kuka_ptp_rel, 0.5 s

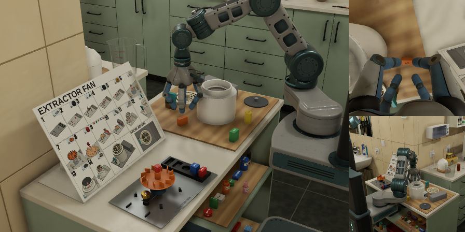R joints 51 -81 28 94 0 59 4, 525 78 90, 0 0 -100, 90 44 -1, 41, tips 0 -30 157, 31 0 157, 0 30 157, -31 0 157. Torso joints 526. Base. Camera -175 1287 797, 46 -75 -47, -86 -51 -1

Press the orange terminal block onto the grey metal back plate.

PTP_REL {A1 0.20, A2 0.03, A3 0.40, A4 0.30, A5 -0.28, A6 -0.98, A7 0.25}
GRIP(41.7)
